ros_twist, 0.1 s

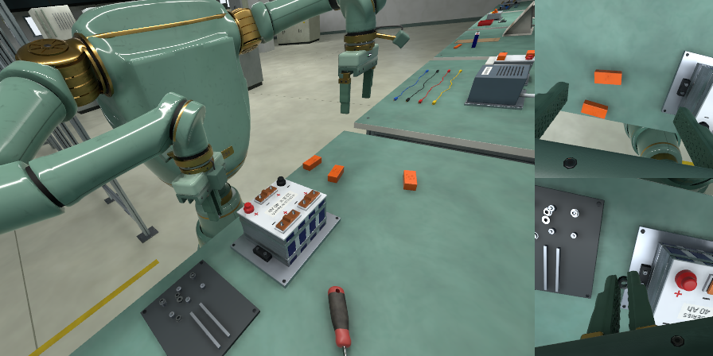R 305 -165 171, 0 0 -100, -41 91 0, 10. L 412 259 284, 0 0 -100, 0 -100 0, 110. Base. Camera 680 -335 504, -61 55 -57, 73 66 -15

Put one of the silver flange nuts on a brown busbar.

right_twist: {linear: {x: 0.002, y: 0.078, z: 0.018}, angular: {x: 0.04, y: -0.01, z: 0.65}}
right_gripper: {position: 0.007}
left_twist: {linear: {x: 0.000, y: 0.000, z: 0.000}, angular: {x: 0.00, y: 0.00, z: 0.00}}
left_gripper: {position: 0.110}
cmd_vel: {linear: {x: 0.000, y: 0.000}, angular: {z: 0.00}}
